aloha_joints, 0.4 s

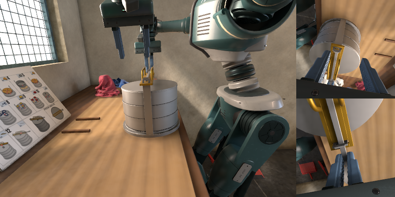R joints 94 32 -90 125 -86 90 3, 328 -80 216, 0 0 -100, 100 -1 0, 8. L joints 108 77 -93 123 118 -83 -43, 351 238 299, 0 -40 -92, 100 -2 1, 55. Torso joints 428. Base. Camera 292 697 306, 6 -96 -28, -100 -5 -6
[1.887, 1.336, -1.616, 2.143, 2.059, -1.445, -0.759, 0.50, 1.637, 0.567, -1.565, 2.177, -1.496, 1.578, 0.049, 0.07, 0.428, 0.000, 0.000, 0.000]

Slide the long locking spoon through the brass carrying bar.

[1.888, 1.333, -1.615, 2.145, 2.058, -1.445, -0.754, 0.50, 1.633, 0.554, -1.564, 2.172, -1.501, 1.567, 0.057, 0.38, 0.428, 0.000, 0.000, 0.000]
